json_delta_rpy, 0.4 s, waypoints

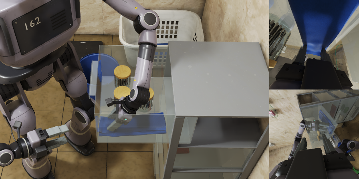R 376 -148 185, 24 95 -21, -6 -21 -98, 56. L 378 75 36, -37 -37 -85, 71 -71 0, 50. Camera 1005 -475 1258, -43 47 -77, 71 70 3

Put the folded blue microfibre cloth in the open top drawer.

{"left": {"position": {"x": 38.0, "y": 35.2, "z": 137.2}, "rotation": {"roll": 3.5, "pitch": -3.4, "yaw": 0.1}}}
